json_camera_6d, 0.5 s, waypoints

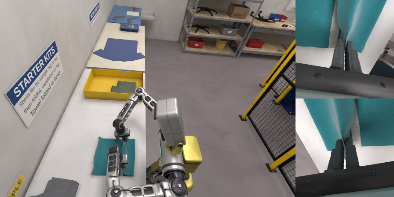R -176 328 1297, 16 71 69, -99 13 10, 6. L -172 474 1142, 16 71 68, 99 -14 -9, 4. Base. Camera 2010, 11 -72 -68
{"right": {"position": [-0.176, 0.328, 1.297], "rotation": [0.023, 0.694, -0.719, -0.987, 0.131, 0.095], "gripper": 0.006}, "left": {"position": [-0.172, 0.474, 1.142], "rotation": [-0.030, -0.687, 0.726, 0.987, -0.135, -0.088], "gripper": 0.004}, "base": [0.000, 0.000, 0.000]}

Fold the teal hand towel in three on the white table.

{"right": {"position": [-0.202, 0.348, 1.315], "rotation": [0.013, 0.694, -0.720, -0.999, 0.035, 0.016], "gripper": 0.007}, "left": {"position": [-0.198, 0.496, 1.161], "rotation": [-0.029, -0.687, 0.726, 0.999, -0.046, -0.004], "gripper": 0.001}, "base": [0.000, 0.000, 0.001]}
